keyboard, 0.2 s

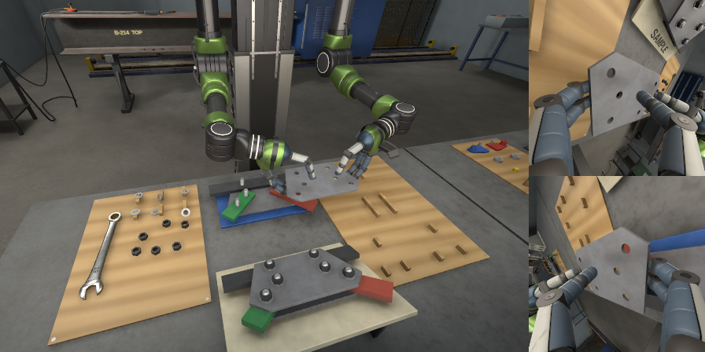R 111 435 510, 68 74 -1, -74 68 1, 55, tips 0 -37 146, 12 36 147, -12 35 147. L 245 436 553, -54 75 -38, -61 -67 -43, 54, tips 0 37 146, 12 -35 146, -12 -35 147. Base. Camera 537, 2 63 77, 100 -4 0

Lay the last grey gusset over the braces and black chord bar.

R> a43 r1 w1 x15 L> a43 w1 x14
